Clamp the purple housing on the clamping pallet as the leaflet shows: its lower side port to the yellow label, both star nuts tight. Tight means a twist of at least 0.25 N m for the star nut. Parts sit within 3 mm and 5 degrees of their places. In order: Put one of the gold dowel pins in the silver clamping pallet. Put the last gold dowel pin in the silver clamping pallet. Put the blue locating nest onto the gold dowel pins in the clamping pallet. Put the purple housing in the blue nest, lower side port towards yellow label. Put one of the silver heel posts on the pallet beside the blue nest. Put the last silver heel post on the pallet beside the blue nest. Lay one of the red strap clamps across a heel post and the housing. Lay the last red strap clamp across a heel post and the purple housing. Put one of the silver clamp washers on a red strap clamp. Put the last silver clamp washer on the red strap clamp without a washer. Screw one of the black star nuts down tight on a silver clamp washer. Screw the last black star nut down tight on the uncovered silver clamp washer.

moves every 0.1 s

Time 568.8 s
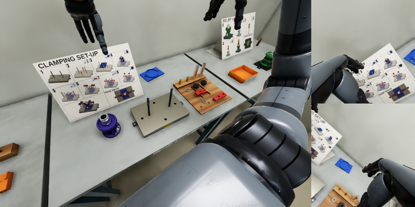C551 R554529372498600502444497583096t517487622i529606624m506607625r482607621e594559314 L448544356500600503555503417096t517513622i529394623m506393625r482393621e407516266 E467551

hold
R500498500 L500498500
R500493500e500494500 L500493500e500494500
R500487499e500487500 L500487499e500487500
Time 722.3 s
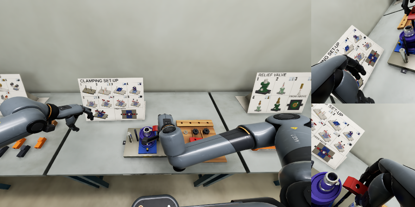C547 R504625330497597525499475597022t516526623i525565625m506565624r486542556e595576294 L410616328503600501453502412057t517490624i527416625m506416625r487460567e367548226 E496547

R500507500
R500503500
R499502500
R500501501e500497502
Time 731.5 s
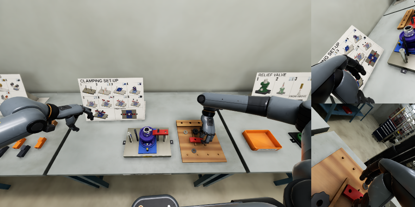C547 R565653329482598495504495400046t517515624i526578625m506578625r487540566e603559292 L410616328503600501453502412057t517490624i527416625m506416625r487460567e367549226 E496547

hold
hold
R501508499502500501500
R503516498503500501500
R502521498502500501500
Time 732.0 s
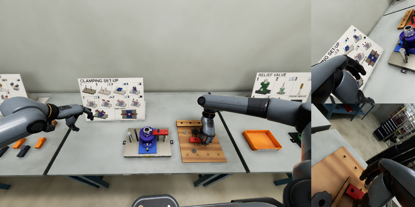C547 R566657329481598497504497400046t517515624i526578625m506578625r487540566e604560292 L410616328503600501453502412057t517490624i527416625m506416625r487460567e367549226 E496547

R500521499502500501500
R498517499
R498512499
R498506500
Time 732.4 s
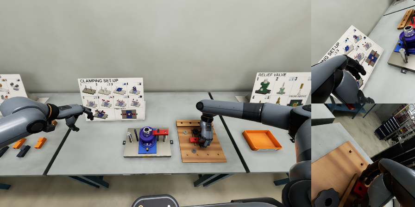C547 R565664328480598498504499400046t517515624i526578625m506578625r487540566e602564292 L410616328503600501453502412057t517490624i527416625m506416625r487460567e367549226 E496547

hold
Ri500499499
hold
hold
hold
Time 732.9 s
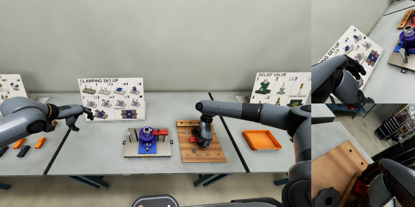C547 R565665329480598498504499400046t517515624i526577624m506578625r487540566e602565292 L410616328503600501453502412057t517490624i527416625m506416625r487460567e367549226 E496547

hold
R501500500
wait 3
Rt500505500i500496500m500495500
hold
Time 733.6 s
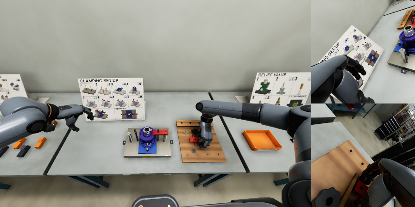C547 R565665329480598498504499400044t517516624i526577624m506577625r487540566e602565292 L410616328503600501453502412057t517490624i527416625m506416625r487460567e367549226 E496547

Rt500505500i500496500m500495500
Rt500504500i500496500m500495500
Rt500504500m500495500
Rt500504500i500496500m500495500
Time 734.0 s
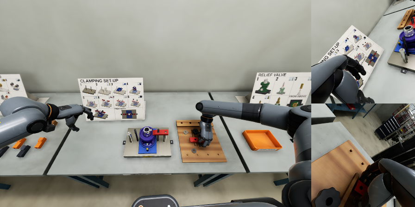C547 R565665329480598498504499400032t517522624i526571624m506570625r487540566e602565292 L410616328503600501453502412057t517490624i527416625m506416625r487460567e367549226 E496547

Rt500504500i500496500m500495500
Rt500505500m500499500
Rt500505500i500497501m500501500
Rt500499500i500496501
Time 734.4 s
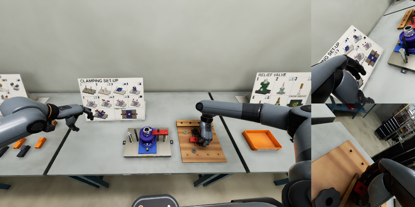C547 R565665329480598498504499400026t517526624i525568625m506568625r487540566e602565292 L410616328503600501453502412057t517490624i527416625m506416625r487460567e367549226 E496547

Rt500502499i500501500m500498499
Rt501511497i500496498m500493498r500500499
R500498500t502522494i499492497m500489497r500500497
R500495500t502527491i499488496m500487495
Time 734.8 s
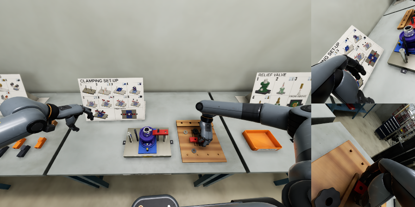C547 R565665329480598498504499400023t517527623i525567624m506567625r487540565e602565292 L410616328503600501453502412057t517490624i527416625m506416625r487460567e367549226 E496547

R500490500r500500497
R500485499i499487497m500487495r500500497
R500481499e505486498
R500478499r500500497
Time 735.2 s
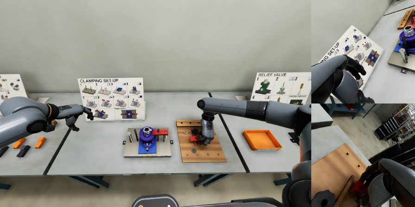C547 R565659328480598499504499400022t516528623i525567625m506567625r487540561e604561291 L410616328503600501453502412057t517490624i527416625m506416625r487460567e367549226 E496547

R500481499
Rt503524492i499487496m500486494r500501497
R501498500
hold
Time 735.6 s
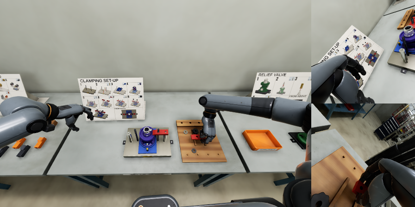C547 R565654328480598499504499400022t516528623i525567625m506567625r487541558e605558290 L410616328503600501453502412057t517490624i527416625m506416625r487460567e367549226 E496547

Rr500501499
R498495500500501500500
R496486500500504500500
R489476502499508500500
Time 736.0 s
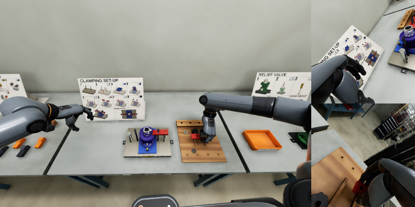C547 R564651328480598499501499400022t516528623i525567625m506567625r487542557e606557290 L410616328503600501453502412057t517490624i527416625m506416625r487460567e367549226 E496547

R478469504499512500500
R468467508499517500500
R460470511498521500500e495489507
R455475512498525500500
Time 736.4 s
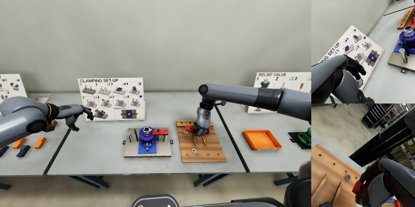C547 R551638332481598502476498403022t516528623i525567625m506567625r487542557e605552291 L409616328503600501453502412057t517490624i527416625m506416625r487460567e367549226 E496547

R454478511497528500500
R457482510497530500500
R460486510498531500500
R463489507498532501500e501494500
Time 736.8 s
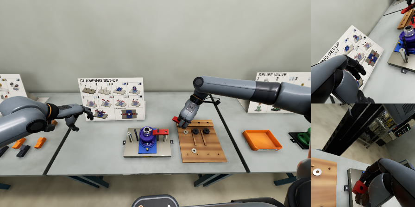C547 R531630338484599506436495423022t516528623i525567625m506567625r487542557e603550293 L410616328503600501453502412057t517490624i527416625m506416625r487460567e367549226 E496547

R467490505498531502500e502491497
R470491503498531502500e504493496
R472493503498531502500t504525492r500501499e504492495
R473493503499531502500e502488497
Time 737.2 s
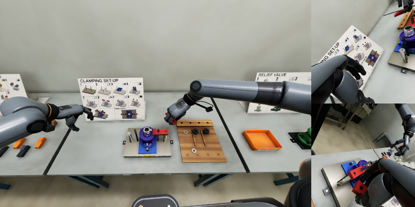C547 R517627341487599509408491461022t516528623i525567625m506567625r486542557e604547292 L410616328503600501453502412057t517490624i527416625m506416625r487460567e367549226 E496547

R474495503499532502500e500486499
R476495502500529502500e495482503
R481495499500523503500e496481502
R484495498501518503500e496490502
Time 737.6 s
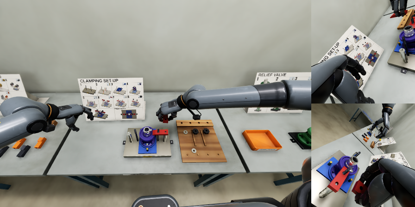C547 R507625343489599512401489503022t517528624i525567625m506566625r486543556e603540293 L410616328503600501453502412057t517490624i527416625m506416625r487460567e367549226 E496547

R485497497500517502500e502509499
R484497495500519502500e509532494
R484497496501522502500
R482496496501524503500
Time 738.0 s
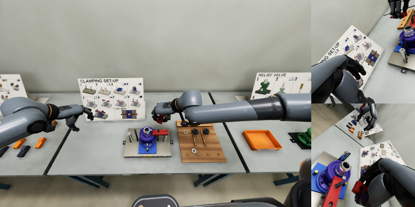C547 R500624342491599514406487532022t517528624i525567625m506566625r486543556e604550292 L410616328503600501453502412057t517490624i527416625m506416625r487460567e367548226 E496547

R478495495501527503500
R475495493501531503500
R474495492502532503500e477543511
R472496490502531502500e466539517
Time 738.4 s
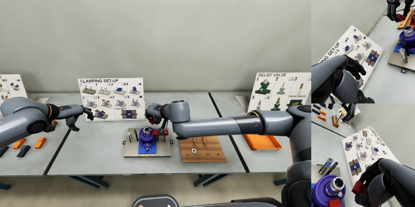C547 R491622340494598518430483569022t517528624i525567625m506566625r486543556e599568294 L410616328503600501453502412057t517490624i527416625m506416625r487460567e367548226 E496547

R470496488502531502500e455538520
R467496485503531502500e444538520
R460497483503531502500e430536518
R456499483503529501500e422530513
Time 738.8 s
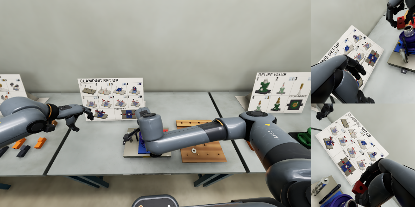C547 R477620334499598522470479593022t517528624i525567625m506566625r486543556e575584303 L409616328503600501453502412057t517490624i527416625m506416625r487460567e367548226 E496547

R456503484502523500500e426523505
R462507488502517500500e439516499
R475509494501511500500
R488508498501506500500 L502499500
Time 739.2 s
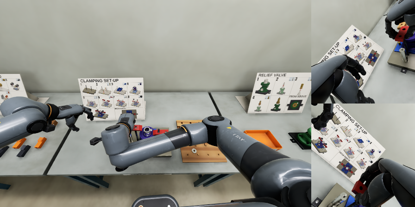C547 R462623329505597523496477597022t517528624i525567625m506566625r486543556e550592304 L410616328503600501453502412057t517490624i527416625m506416625r487460567e368548226 E496547

R496504499
hold
hold
hold
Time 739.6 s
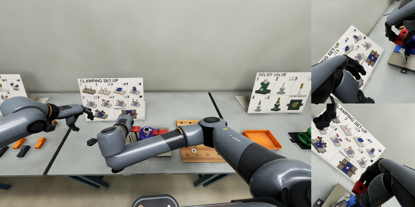C547 R461624329505597524498476597022t517528624i525567625m506566625r486543556e547592303 L410616328503600501453502412057t517490624i527416625m506416625r487460567e367548226 E496547

R500504501500499499500
R500508501500498499500
R500507501
R501503501 L500500499
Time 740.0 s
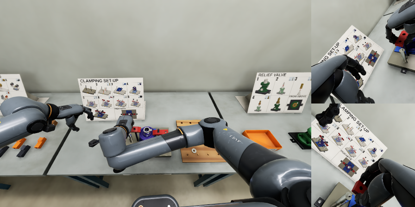C547 R461627330506597524496476597022t517528624i525567625m506566625r486543556e548593303 L410616328503600501453502412057t517490624i527416625m506416625r487460567e367548226 E496547

R500501501
R500501501
R499501501
R500500502
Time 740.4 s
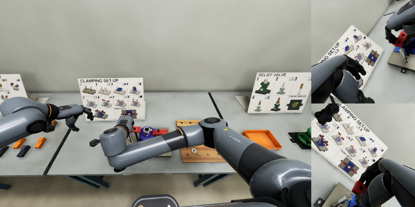C547 R461628330506597524496476597022t517528624i525567625m506566625r486543556e548593303 L410616328503600501453502412057t517490624i527416625m506416625r487460567e367548226 E496547

R500500503
R500500503498500500500
R500501502494500500500
R500501502490500500500t501525492m500488495
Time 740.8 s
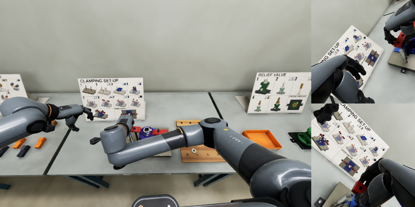C547 R460628331506598520496481598022t518527624i525566625m506565624r486543556e548593303 L410616328503600501453502412057t517490624i527416625m506416625r487460567e367548226 E496547

R500502502489500500500 L500500501
R500503501490500500500
R500503500493500500500
R500503500496500500500e500498501
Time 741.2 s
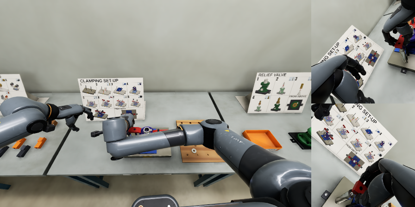C547 R460630331506600505497495600022t517527624i525566624m506566625r486543556e548594302 L410616328503600501453502412057t517490624i527416625m506416625r487460567e367548226 E496547

R500502500
hold
hold
hold
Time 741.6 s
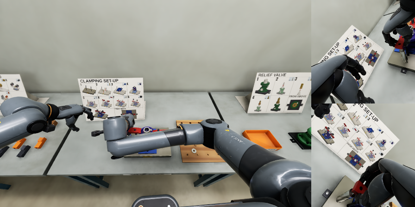C547 R460631332506600504497496600022t517527624i525566624m506566625r486543556e548594302 L410616328503600501453502412057t517490624i527416625m506416625r487460567e367548226 E496547

R500503500
R500507500
R501509500
R501508500
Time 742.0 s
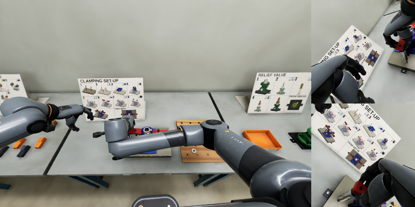C547 R461634332506600504497496600022t517527624i525566624m506566625r486543556e549594302 L410616328503600501453502412057t517490624i527416625m506416625r487460567e367548226 E496547

R501506500
R500504499
R500505500
R500506500
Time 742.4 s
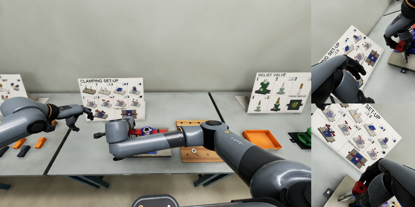C547 R460636332505600504497496600022t517527624i525566624m506566625r486543556e548595302 L409616328503600501453502412057t517490624i527416625m506416625r487460567e367548227 E496547

R500506500
hold
hold
hold
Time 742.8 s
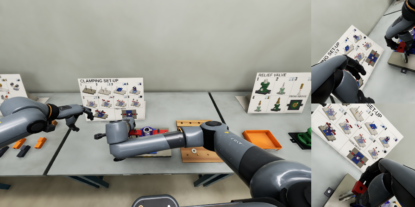C547 R461637332506600504497496600022t517527624i525566624m506566625r486543556e549595301 L410616328503600501453502412057t517490624i527416625m506416625r487460567e367548226 E496547

hold
hold
R501502501
R501503500
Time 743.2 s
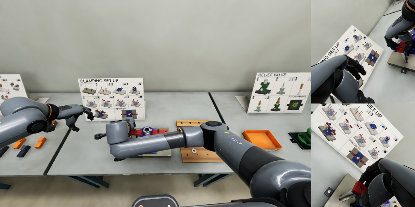C547 R461638332506600504497496600022t517527624i525566624m506566624r486543556e549595301 L410616328503600501453502412057t517490624i527416625m506416625r487460567e367548226 E496547

R501502500
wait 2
Rt502519494i499491497m500491496
R500502500t501507499i500497499m500497499
Rt500499500i500501500m500501500
Rt500499500i500501500m500501500
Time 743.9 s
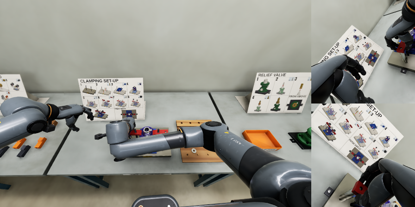C547 R461638332506600504497496600025t517525624i525567624m506567625r486543556e549596301 L410616328503600501453502412057t517490624i527416625m506416625r487460567e367548227 E496547

Rt500499500i500502500m500502500
Rt500498500i500502500m500502500
Rt500495500i501506500m500506500r500499502
Rt500489499i501510500m500510500r500499505
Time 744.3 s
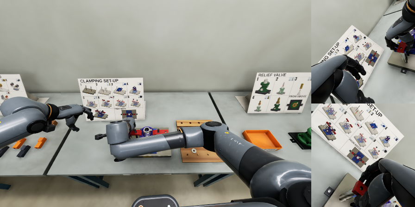C547 R461638332506600504497496600033t516522624i526572624m506571625r486542557e549596301 L410616328503600501453502412057t517490624i527416625m506416625r487460567e367548226 E496547

Rt500492499i501508500r500499505
Rr500499505
Rt500499500r500499505
Rr500499505
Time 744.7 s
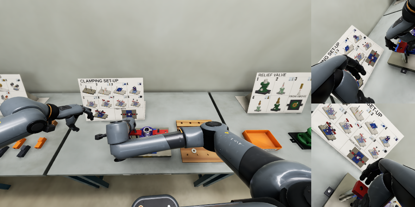C547 R461638332506600504497496600046t516515623i526578624m506578625r487541564e549596301 L410616328503600501453502412057t517490624i527416625m506416625r487460567e367548226 E496547

hold
hold
R500494500
R500488499
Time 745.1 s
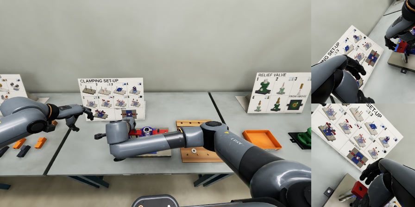C547 R461637332506600504497496600046t516515623i526578624m506578625r487541566e549595301 L410616328503600501453502412057t517490624i527416625m506416625r487460567e367548226 E496547

R500485499
R500487500
R500492500
hold
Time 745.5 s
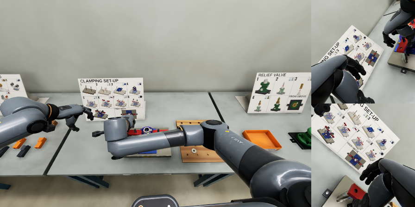C547 R461632332506600504497496600046t516515623i526578624m506578625r487541566e548595302 L410616328503600501453502412057t517490624i527416625m506416625r487460567e367548227 E496547

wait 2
Ri500501501m500499500
Rt501494501i501508502m500491497
Rt500484501i501518501m500475480
Rt500476499i502520499m500468461
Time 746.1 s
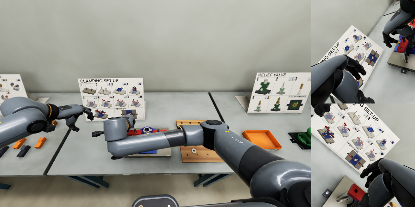C547 R461632332506600504497496600054t517505625i528591626m506559612r487541566e548594301 L410616328503600501453502412057t517490624i527416625m506416625r487460567e367548226 E496547

Rt500479498i502518498m500479461
Ri501511498m500491475
Rm500499488
Rm500499494
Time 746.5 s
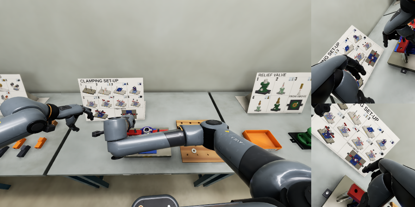C547 R461632332506600504497496600070t517488622i529606624m506544578r487541566e548594301 L410616328503600501453502412057t517490624i527416625m506416625r487460567e367548226 E496547

Rt500499500m500499496
R504496500t500504501i499495501m500499498e503496503
R511489500t500510501i499489501
R522485503t500514502i499489501
